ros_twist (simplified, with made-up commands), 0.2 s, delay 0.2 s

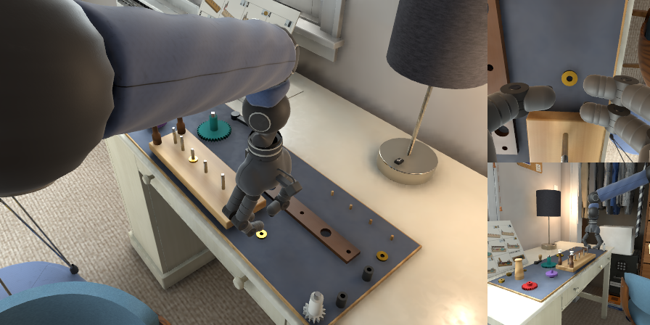R 680 -470 64, 0 0 -100, -99 -17 0, 25, tips 0 -25 159, 15 23 160, -15 23 160. Base. Camera 403 -949 701, 33 67 -66, 89 -45 -1

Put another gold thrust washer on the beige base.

twist: {linear: {x: 0.001, y: 0.002, z: -0.103}, angular: {x: 0.00, y: 0.00, z: 0.00}}
gripper: {position: 0.025}
thumb: {thumb_x: 0.000, thumb_y: 0.000, thumb_z: 0.000}
index: {index_x: 0.000, index_y: 0.000, index_z: 0.000}
middle: {middle_x: 0.000, middle_y: 0.000, middle_z: 0.000}
cmd_vel: {linear: {x: 0.000, y: 0.000}, angular: {z: 0.00}}
